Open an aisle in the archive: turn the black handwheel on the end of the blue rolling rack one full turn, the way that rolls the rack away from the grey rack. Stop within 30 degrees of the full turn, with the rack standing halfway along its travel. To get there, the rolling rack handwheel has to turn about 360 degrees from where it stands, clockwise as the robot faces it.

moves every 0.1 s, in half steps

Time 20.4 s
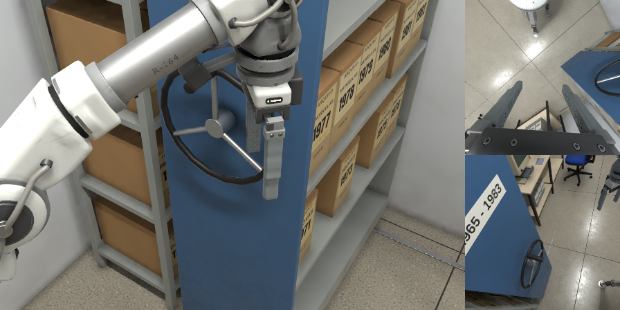C541 R509616377500600501481499598080e442593344

hold
R496502512502498498500
R489504530502494496500
R476504557506486492500
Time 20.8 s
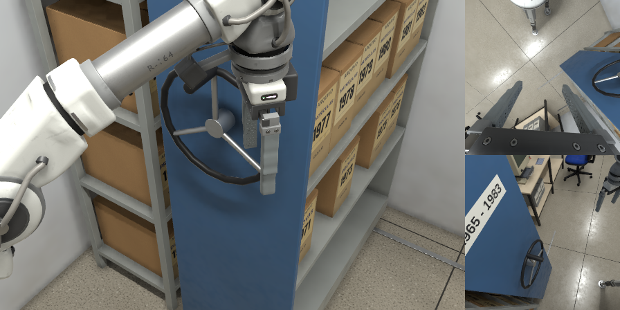C541 R508617381502600502478499597080e440593344

R466506583508480488500
R459510599510476486500
R459516605510476486500
R461520605510476486500
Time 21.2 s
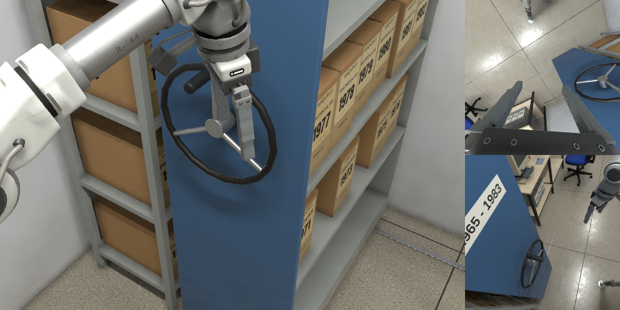C541 R501619398510599508464496593080e433591346

R461518605512476486500
R461516603512476486500
R463512601512476486500
R465514603510474486500
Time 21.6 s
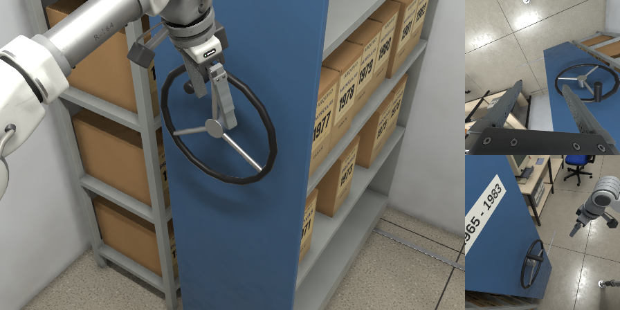C541 R493622422519596519446494584080e429590349

R467520603510474486500
R469522603512476486500
R469522601512476486500
R469524601512476486500
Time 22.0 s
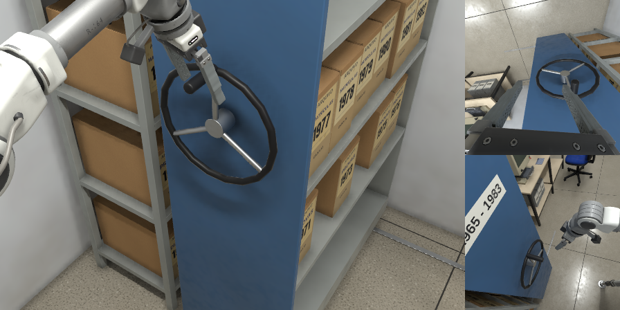C541 R487626441524593527433495574080e428592355

R469526601512476486500
R473528597510476486500
R475526593510478488500
R478520577508482490500
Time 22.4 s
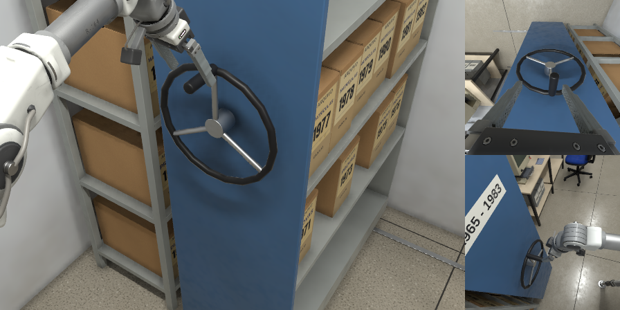C541 R481632463527588538420498560080e429595362

R484512556506486492500
R491506534504492494500
hold
R498500502502500500500
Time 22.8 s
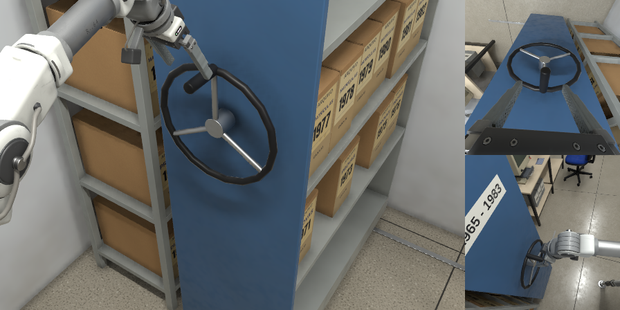C541 R479633469528586542417500556080e429598366

hold
hold
R504520512
R509540524500500500485
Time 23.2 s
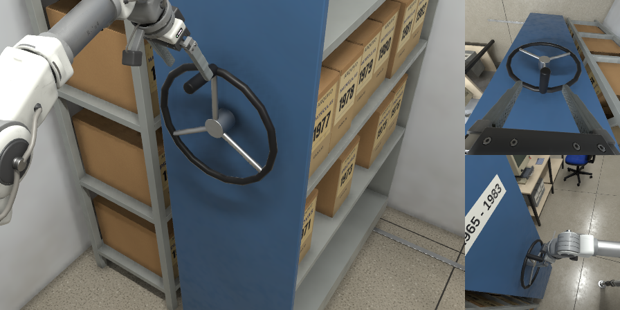C541 R480636471528586542418499557080e429598366

R513562534
R515566534500498500471
R515562530
R515550524500500500489
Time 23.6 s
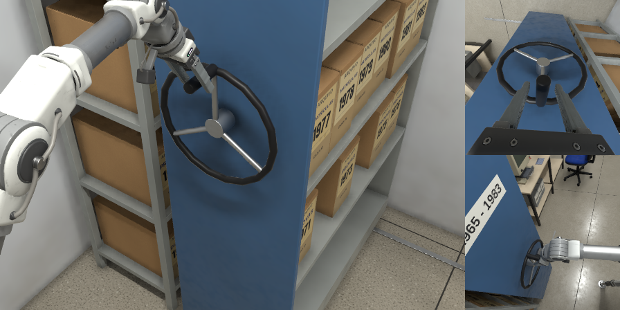C541 R483649477527587542417499556043e432602372

R510532518
R508518512
R504508508
hold
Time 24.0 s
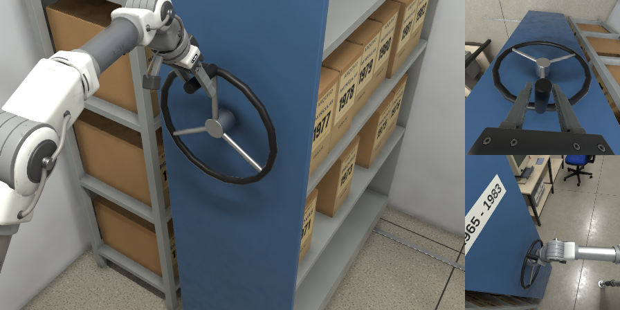C541 R484652479528587542417499556040e433604374

R500500500
R500500498500500500483
hold
hold
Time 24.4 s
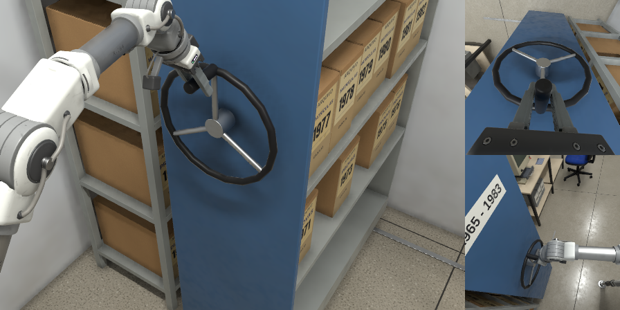C541 R484652479528587542417499556026e433604374

R500500502500500500495
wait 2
R512500494500500500507
R526502485
R549506471
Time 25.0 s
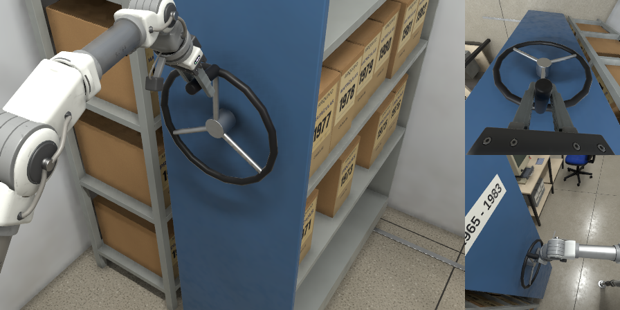C541 R486652478527586543417499555026e434604374

R569510458
R583522448
R588530442
R588542442498502500507
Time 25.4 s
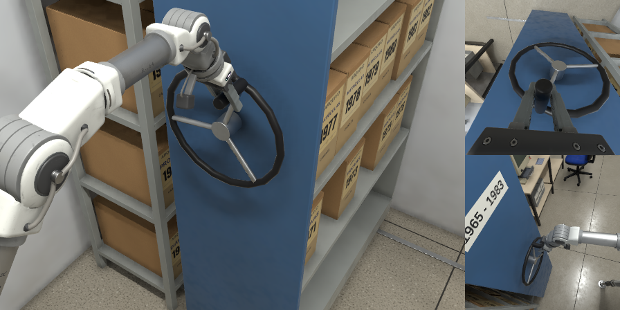C541 R501656468527586543417498555026e439603368

R586550442496502500500
R581556448496500502507
R575562452
R569572456496502500500
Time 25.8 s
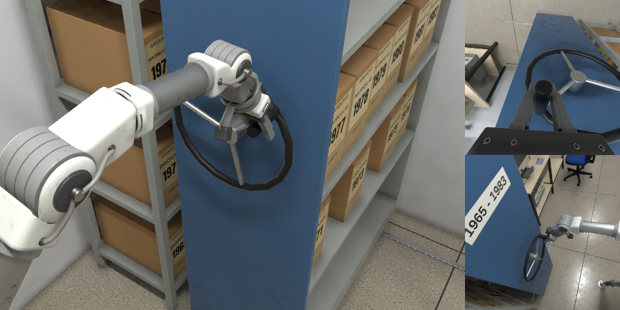C541 R515665459526587542417499555025e447604364

R561580460496502502507
R555588462494502502500
R547596465494502502507
R539598471494500502500
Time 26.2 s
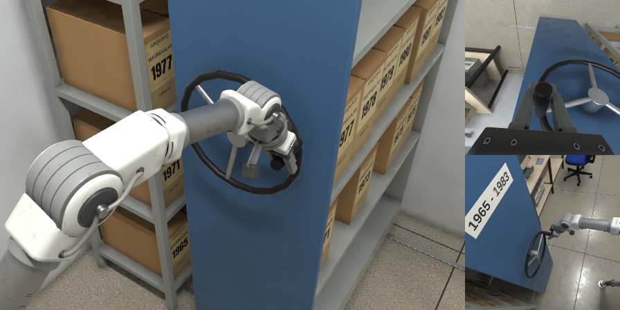C541 R526680451526588540417499556025e454608363

R529598477
R520602483496502502500
R512606490494502502500
R500610496
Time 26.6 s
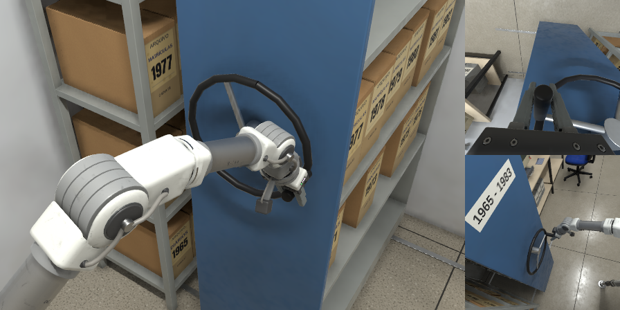C541 R532701447524589538417499556025e461615364

R488608502494502502500
R476602511496500504500
R467598519496500504500
R459588527
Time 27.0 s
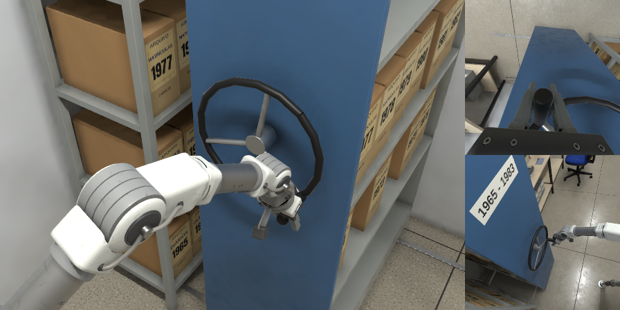C541 R530721448522590536417498556025e465622368

R453578535496502500500
R443560544
R435540550
R426518556
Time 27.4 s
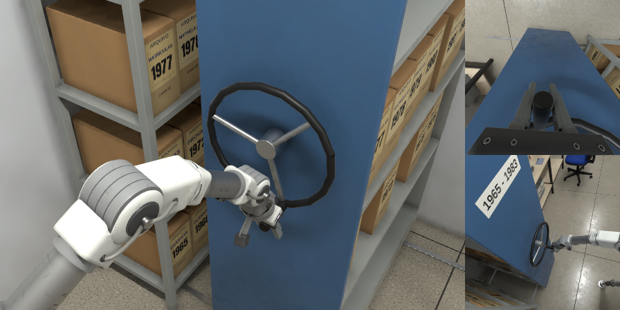C541 R520733455522591535417498556025e463627375

R418498560
R418472558
R423450554
R435432544
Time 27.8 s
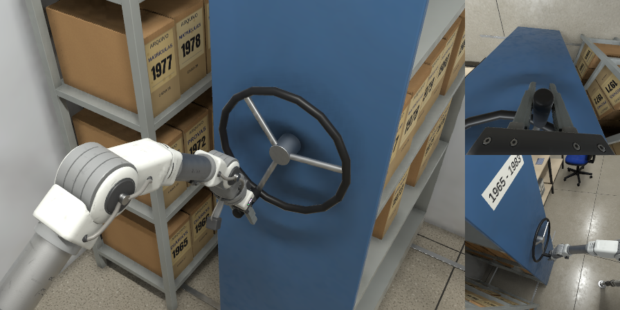C541 R506729465522591536417498556026e454625382

R449422535500500498500
R465412525502500496500
R474404517
R484396508502502498500
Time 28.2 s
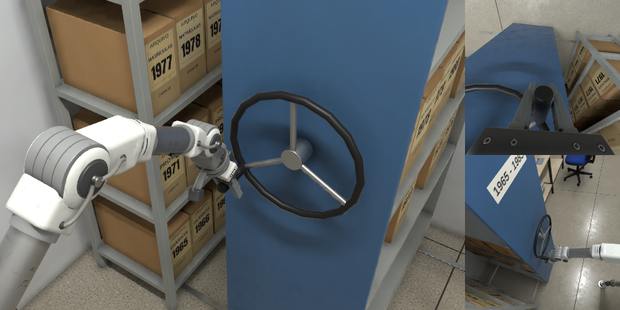C541 R499715469523590536417499555026e446617381

R492390504504502498500
R504388498
R514392492502500498500
R522398487502500498500
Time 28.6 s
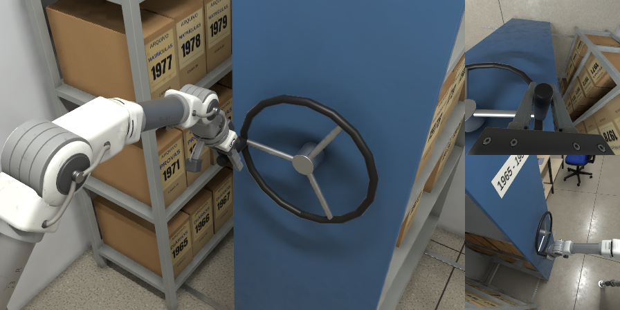C541 R500694469524589538417499555026e442610376

R528400483502502496500
R537402479504502496500
R545402477
R553410469502500498500
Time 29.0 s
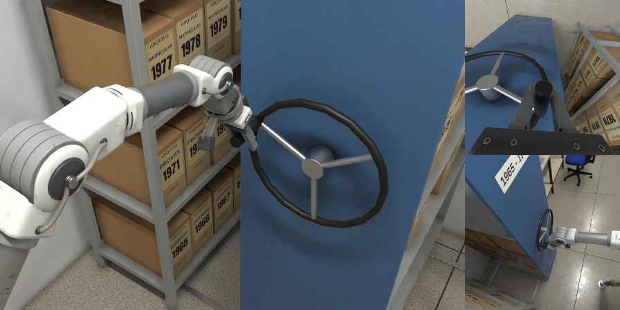C541 R508674464525588540417499555026e443606370

R561416460504502498500
R567424456
R571430452502500498500
R575440450
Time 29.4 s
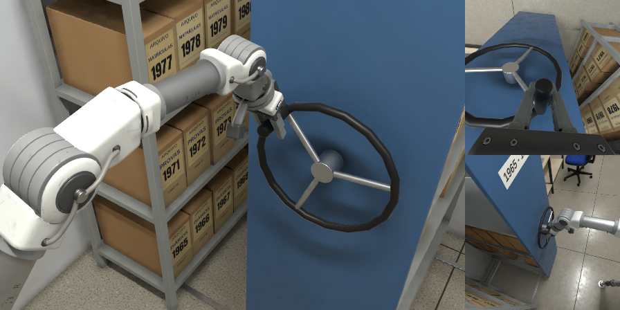C541 R522660455526587542417498555026e448605364

R577448448
R582458444502502496500
R584468440
R575482446
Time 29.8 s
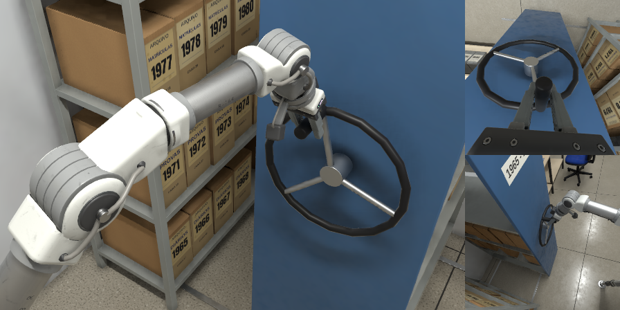C541 R538652444528586542417499556025e455608361

R561492454
R545500465
R533502473
R518504484
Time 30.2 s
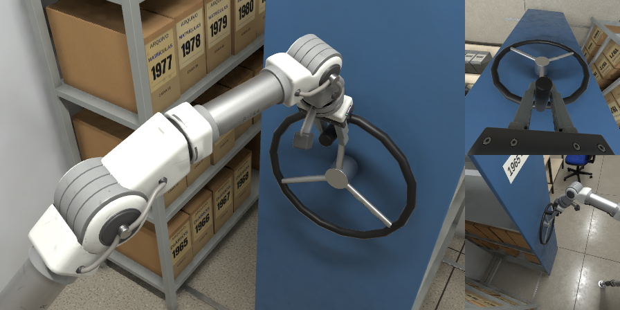C541 R546651438527586543417499556026e461613360

hold
hold
hold
R500504496498500500540
R500500496498500500540
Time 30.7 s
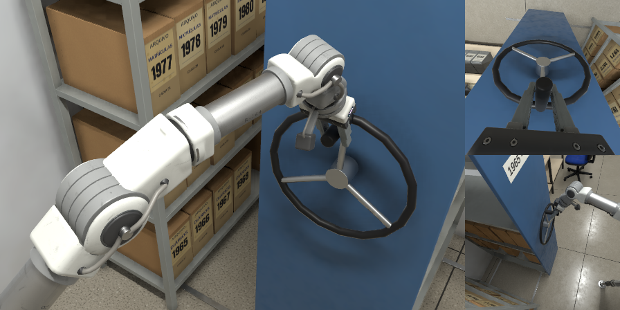C541 R547651437528586543417499555036e462613359

R498488492498502500540
R490474490500502502537
R479452473500500500500
R471436455
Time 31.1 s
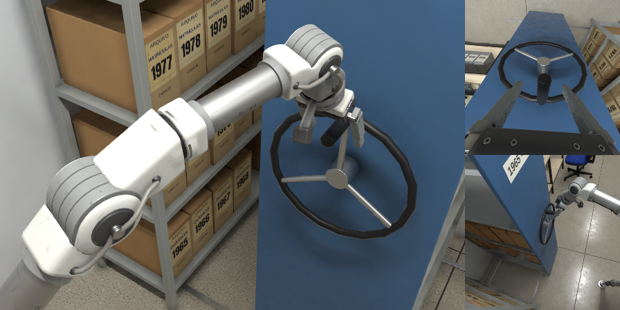C541 R544644433528586542417499556080e460610358

R460432443
R460442439
R464456441
R473468451
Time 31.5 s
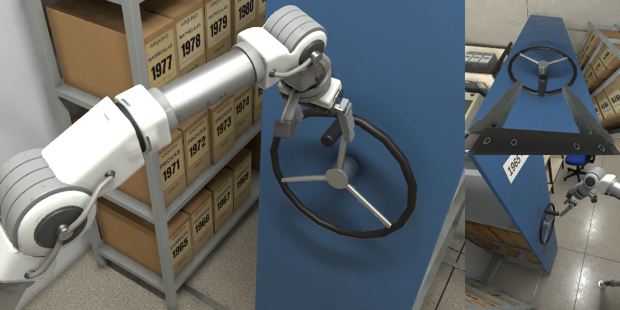C541 R536633421528586542417500556080e451600348

R479482467
R485490480
R492496492
hold
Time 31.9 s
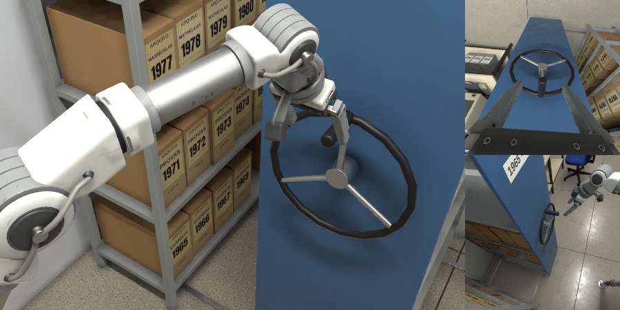C541 R534631418528586542417499556080e447596344

hold
hold
hold
hold
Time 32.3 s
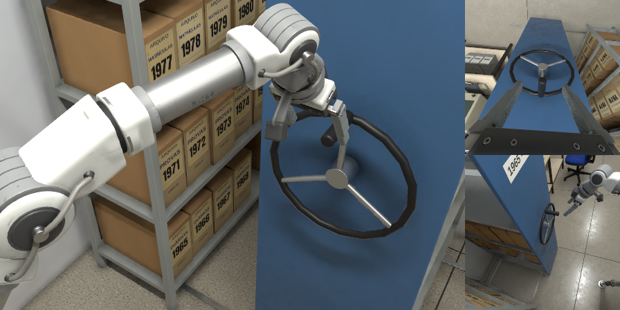C541 R534631418528586542417499556080e447596345

hold
hold
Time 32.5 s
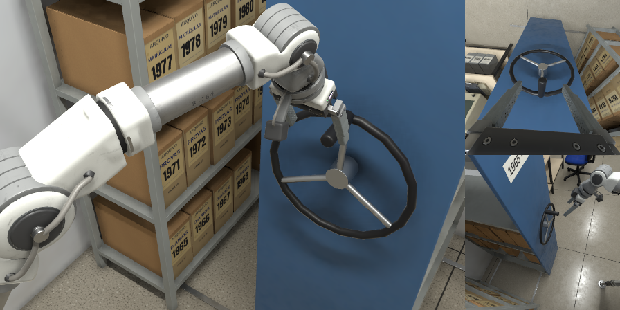C541 R534631418528586542417499556080e447596345

hold
hold
hold
hold
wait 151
done
